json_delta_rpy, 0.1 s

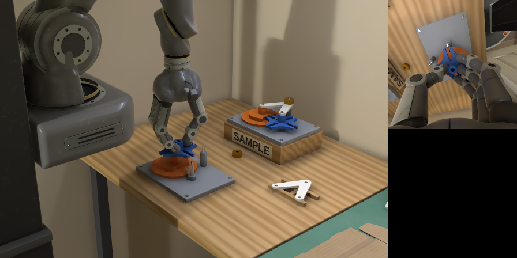R 384 93 98, -1 -2 -100, -95 32 0, 18, tips 0 -21 176, 30 17 178, 0 21 179, -30 16 178. Base. Camera -360 -906 674, 57 72 -41, 78 -62 -1

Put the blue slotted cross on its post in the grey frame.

{"arm": {"position": {"x": -0.1, "y": -1.9, "z": -0.2}, "grip": 0.09}}
